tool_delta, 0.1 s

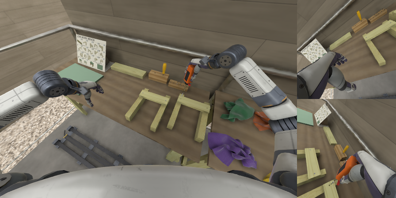R 240 379 475, -17 98 8, -30 -13 94, 39, tips 10 15 128, 20 69 129, 2 67 124, -10 42 58, -22 41 53. L -289 431 345, 0 100 0, -26 0 -97, 81, tips 15 1 124, 21 -95 125, 4 -95 126, -12 -96 122, -28 -97 106. Base. Head 0 52. Camera 684, 0 79 62, 100 0 0

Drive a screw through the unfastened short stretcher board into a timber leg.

R500498510500500500485t501521499i500492499m501486494r500500500l500500500 L500500500500500500501t500500500i500500500m500500500r500501500l500500500 B500500500 E499500
